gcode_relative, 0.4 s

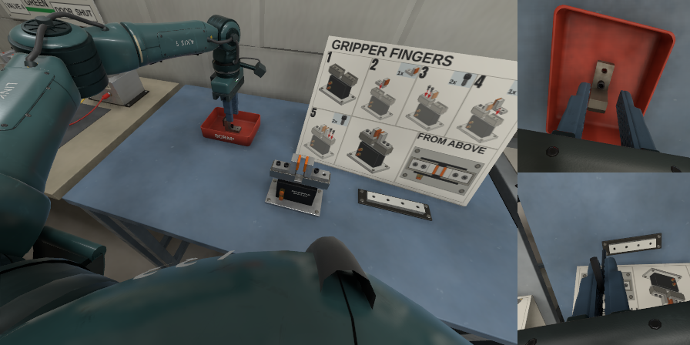R 372 -275 1107, 0 0 -100, -8 100 0, 5. L 593 256 918, 0 0 -100, -100 1 0, 30. Base. Head 17 50. Camera 103 23 1280, 62 19 -76, 29 -96 0

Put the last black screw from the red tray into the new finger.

T1 G91 G1 X0.0 Y0.0 Z0.0 A0.0 B0.0 C0.0 S0.0
T2 G91 G1 X1.2 Y-0.1 Z-16.3 A0.1 B0.0 C-0.4 S21.8
